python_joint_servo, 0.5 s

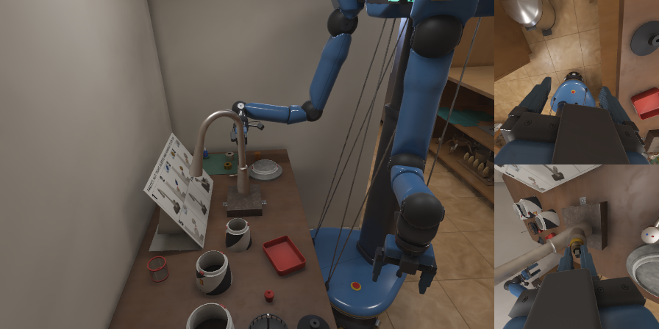R joints 17 9 92 45 -98 7, 520 -184 162, 20 68 -71, -20 -68 -71, 18. L joints 50 8 102 0 -110 1, 331 520 146, 0 0 -100, 78 -62 0, 94. Torso joints 727. Base. Camera 804 867 780, -24 -82 -51, -95 30 -4
right.servo_j([0.292, 0.158, 1.598, 0.792, -1.705, 0.124])
right.gripper.move(0.018)
left.servo_j([0.880, 0.131, 1.788, -0.002, -1.921, 0.018])
left.gripper.move(0.094)
torso.move(0.727)
base.move(0.000, 0.000, 0.000)

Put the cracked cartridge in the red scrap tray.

right.servo_j([0.288, 0.158, 1.592, 0.791, -1.697, 0.123])
right.gripper.move(0.000)
